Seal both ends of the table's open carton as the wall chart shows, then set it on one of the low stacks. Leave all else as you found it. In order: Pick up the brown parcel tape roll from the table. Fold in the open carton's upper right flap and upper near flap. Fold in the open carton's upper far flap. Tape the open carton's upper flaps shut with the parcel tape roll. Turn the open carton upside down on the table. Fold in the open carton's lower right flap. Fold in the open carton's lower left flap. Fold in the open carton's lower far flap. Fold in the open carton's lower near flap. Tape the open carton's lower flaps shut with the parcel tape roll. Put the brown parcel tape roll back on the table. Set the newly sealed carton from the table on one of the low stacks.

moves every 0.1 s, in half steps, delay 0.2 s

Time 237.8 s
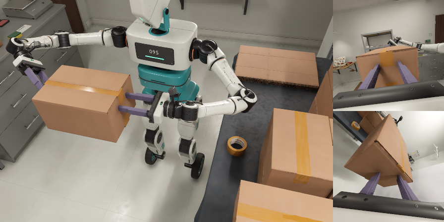C545 R365686469561543433480427435063e349688576 L445684447404499527527499596064e571707466

B510499496
B510500496
B510501496
B509500496
B509500496
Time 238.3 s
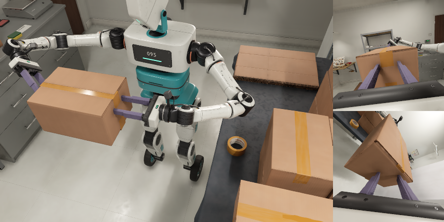C545 R361686466560543433479427435063e347688573 L441684443404499529529499596064e567707459

B508500496
B507500497
B506500498
B504500498
B502500499
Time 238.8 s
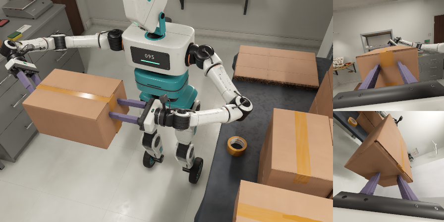C545 R358686464559543432479427436063e345688571 L438684439405499530530499595064e564707454

hold
hold
hold
hold
hold
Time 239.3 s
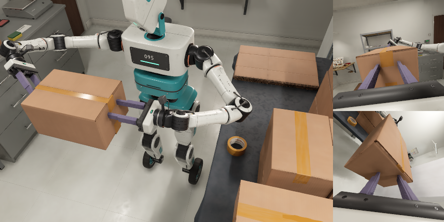C545 R358686463559543432478427436063e345688571 L437684439405499530530499595064e564707454

B501500502
B501500504
B501500506
B502500508
B503500510
B503500511
B503500513
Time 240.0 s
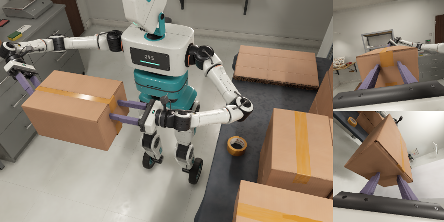C545 R360686460561543433480427435063e344688566 L439684437404499528528499596064e566707455

B503500514
B504500515
B504500516
B504500516
B504500516
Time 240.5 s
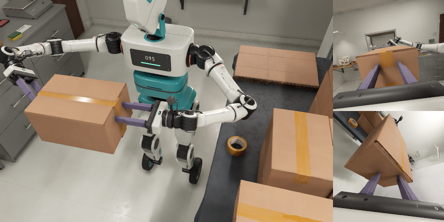C545 R364686452564543436483427434063e343688557 L445684433403499523523499597064e571707458

B504500517
B504500517
B504500517
B504500516
B504500515
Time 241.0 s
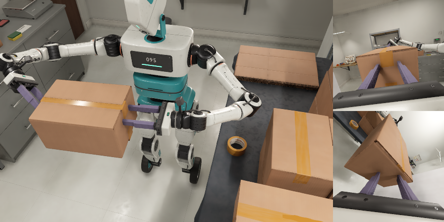C545 R370686442568543440488427433063e343688546 L453684429401499517517499599064e577707462

B504500514
B503500513
B502500512
B502500510
B502500508
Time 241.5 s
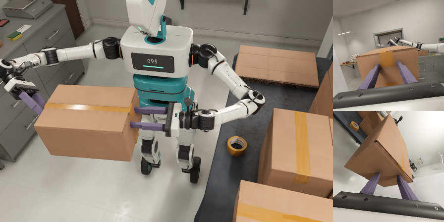C545 R376686434571543444491427433063e343688537 L459684425401499511511499599064e581707465

B502500506
B501500505
hold
hold
B501500501
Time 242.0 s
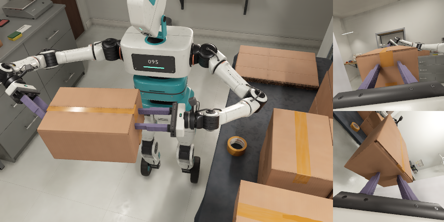C545 R379686431573543446493427432063e343688533 L462684424400499508508499600064e583707467

B502500504
B502500506
B502500507
B502500509
B502500511
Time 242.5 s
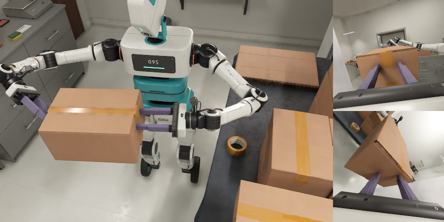C545 R381686429573543447494427432063e343688530 L464684423400499507507499600064e584707468

B503500512
B503500513
B504500515
B504500516
B504501516
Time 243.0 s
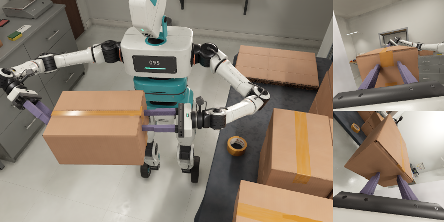C545 R386686423576543451497427432063e344688522 L469684421400499503503499600064e587707471

B504501516
B504500517
B504500517
B504500517
B504500516
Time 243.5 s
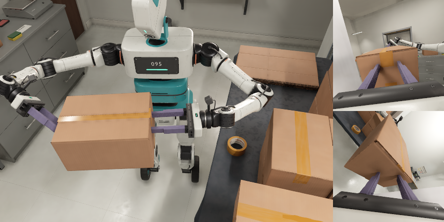C545 R394686415579543456501427432063e346688511 L477684418400499496496499600064e592707476

B504500515
B504500514
B503500513
B503500512
B502500511
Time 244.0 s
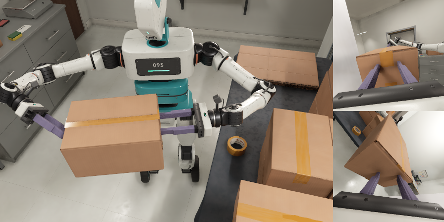C545 R402686408581543460505427432063e348688501 L485684416400499490490499600064e596707481

B502500509
B502500507
B501500505
hold
B500500501
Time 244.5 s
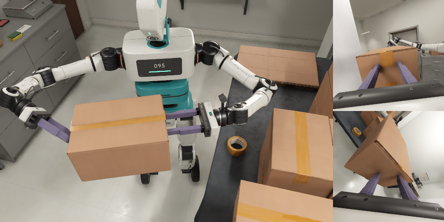C545 R407686404583543463508427433063e350688496 L489684415401499487487499599064e598707483

B501500501
B501500503
B501500505
B502500507
B503500509
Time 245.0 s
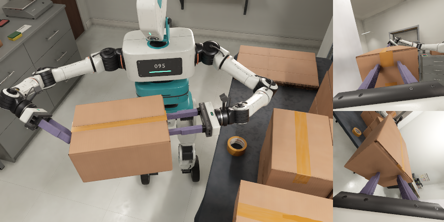C545 R408686403583543464508427433063e350688494 L491684415401499486486499599064e599707484

B503500511
B503500512
B503500513
B503500515
B504500516
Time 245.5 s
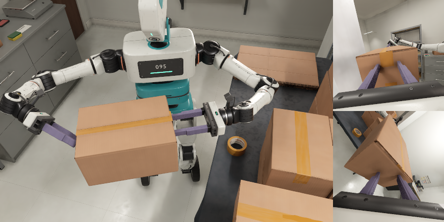C545 R414686399584543467511427433063e353688487 L496684414402499482482499598064e601707487

B504500516
B504500516
B504500517
B504500517
B504500517
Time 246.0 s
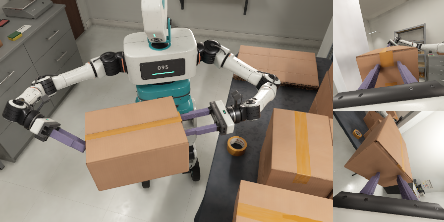C545 R423686393586543472515427434063e357688477 L504684413403499476476499597064e604707493

B504500516
B504500515
B504500514
B503500513
B503500512
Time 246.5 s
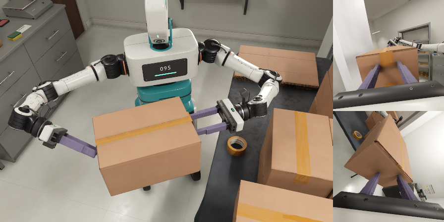C545 R433686387588543478519427435063e361688467 L512684413405499470470499595064e607707499

B503500511
B502500509
B501500507
B501500505
hold
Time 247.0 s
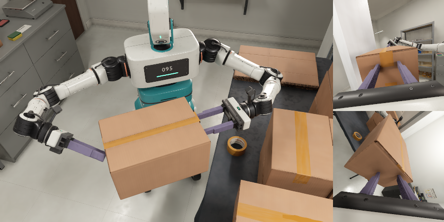C545 R439686384588543482522427436063e364688462 L517684413406499466466499594064e609707502

B501500501
B501500502
B501500503
B501500505
B501500507
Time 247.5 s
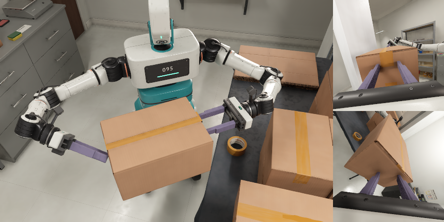C545 R441686383589543482523427436063e365688460 L519684413406499465465499594064e609707503

B502500509
B503500510
B503500512
B503500513
B503500514
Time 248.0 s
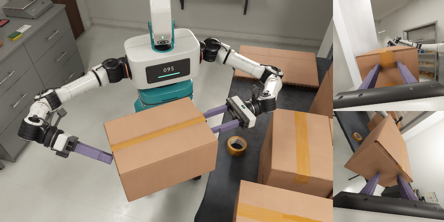C545 R446686381589543485525427437063e368688455 L523684413407499462462499593064e611707506

B504500515
B504500516
B504500517
B504500517
B504500517
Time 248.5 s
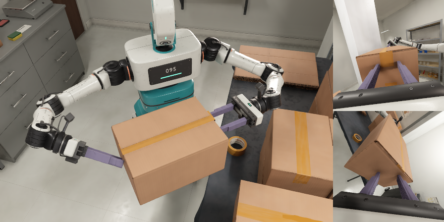C545 R456686377590543490528427438063e373688446 L530684413410499457457499590064e613707512

B504501517
B504501516
B504500515
B504499515
B504500514
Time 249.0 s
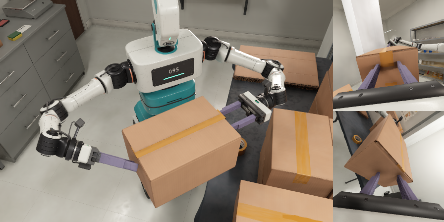C545 R467686374590543496532427440063e380688437 L539684415413499451451499587064e615707518

B503500512
B502500511
B502500510
B502500508
B502500505
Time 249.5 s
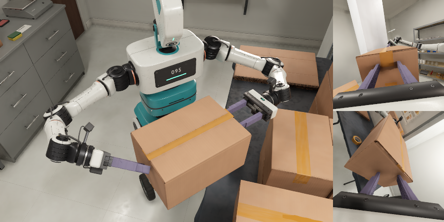C545 R475686372590543501535427442063e385688431 L545684416415499447447499585064e616707523

B501500503
hold
B500500501
B501500503
B501500505
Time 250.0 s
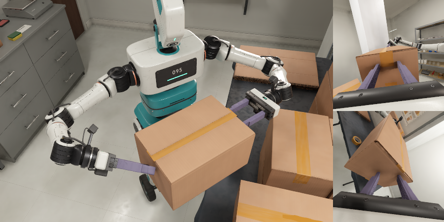C545 R477686371590543502536427442063e387688430 L547684417416499446446499584064e616707524

B501500506
B502500508
B503500510
B503500511
B503500513
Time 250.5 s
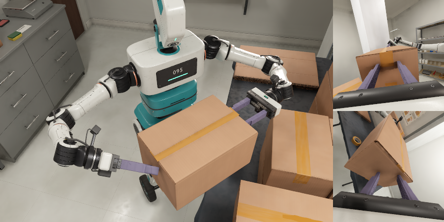C545 R481686370590543504537427443063e390688426 L550684417417499444444499583064e617707527

B503500514
B504500515
B504500516
B504500517
B504500517
